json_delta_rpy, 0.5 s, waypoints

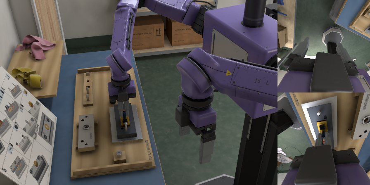R 457 -140 80, 0 0 -100, 98 -21 0, 11. L 401 286 269, 0 0 -100, 0 -100 0, 94. Base. Camera 707 806 837, -26 -78 -57, -94 35 -5

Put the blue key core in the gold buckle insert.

{"right": {"position": {"x": -0.7, "y": -0.6, "z": -10.4}, "rotation": {"roll": 0.2, "pitch": -0.1, "yaw": -0.6}, "grip": 0.00}, "left": {"position": {"x": -0.1, "y": -0.4, "z": 0.2}, "rotation": {"roll": 0.2, "pitch": -0.3, "yaw": 0.0}}, "base": {"forward": -0.2, "left": 0.0, "turn_left": 0.0}}
